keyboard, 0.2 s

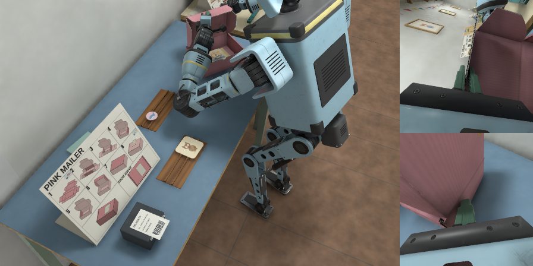R 91 1177 1650, -47 41 -79, -86 0 51, 0. L 35 992 1556, 10 2 99, 1 100 -2, 8. Base. Camera 2041, 0 77 64, 100 0 0

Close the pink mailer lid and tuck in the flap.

L> a1 r4 w3 k4 l2 z14
